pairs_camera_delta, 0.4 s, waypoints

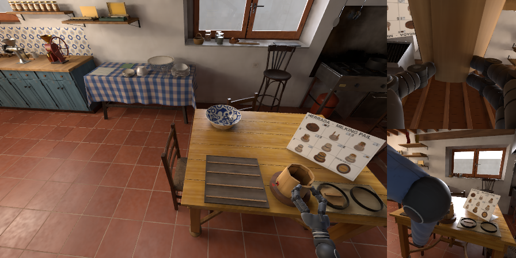R 578 313 822, 10 -77 63, -100 -6 8, 47, tips 0 -35 176, 15 35 178, -15 35 178. Base. Camera 1737, -1 -75 -66

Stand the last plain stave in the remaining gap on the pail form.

position x=+0 y=+0 z=+0 rotation rx=+0.0 ry=+0.1 rz=+0.0 grip=+5 thumb thumb_x=+0 thumb_y=-3 thumb_z=+0 index index_x=+0 index_y=+3 index_z=+0 middle middle_x=+0 middle_y=+3 middle_z=+0 | base forward=+0 left=+0 turn_left=+0.0
